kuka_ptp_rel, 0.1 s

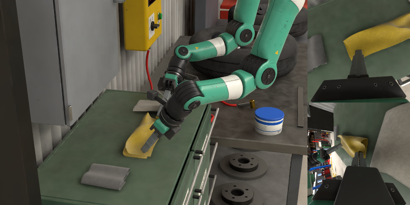R joints -19 5 79 -130 51 -163, 365 76 968, 36 75 -56, -15 -54 -83, 2. L joints 28 16 79 -148 80 -67, 421 283 963, 46 -35 -82, -60 -80 0, 0. Torso joints 462. Base. Camera 463 1582 1693, -5 -91 -41, -100 6 -2

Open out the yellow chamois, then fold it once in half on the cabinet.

R: PTP_REL {A1 -0.02, A2 -0.05, A3 0.12, A4 -0.05, A5 -0.03, A6 0.46}
L: GRIP(0.1)
